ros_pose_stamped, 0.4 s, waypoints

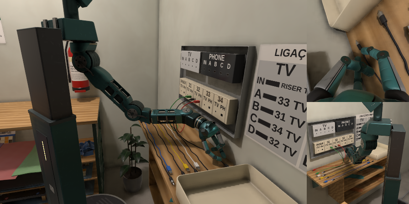R 288 -644 43, -14 -68 -72, 14 71 -69, 27, tips 0 30 107, 16 9 152, -15 9 153. Base. Camera -421 -826 493, 75 60 -30, 63 -78 1
pose: {position: {x: 0.2881, y: -0.6436, z: 0.0425}, orientation: {x: -0.091, y: -0.924, z: 0.371, w: 0.037}}
gripper: {position: 0.0270}
thumb: {thumb_x: 0.0000, thumb_y: 0.0296, thumb_z: 0.1066}
index: {index_x: 0.0155, index_y: 0.0090, index_z: 0.1525}
middle: {middle_x: -0.0154, middle_y: 0.0089, middle_z: 0.1525}
base: {forward: 0.0000, left: 0.0000, turn_left: 0.000}

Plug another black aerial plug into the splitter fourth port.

pose: {position: {x: 0.2858, y: -0.6542, z: 0.0363}, orientation: {x: -0.095, y: -0.923, z: 0.370, w: 0.039}}
thumb: {thumb_x: 0.0000, thumb_y: 0.0296, thumb_z: 0.1061}
index: {index_x: 0.0154, index_y: 0.0094, index_z: 0.1524}
middle: {middle_x: -0.0162, middle_y: 0.0090, middle_z: 0.1523}
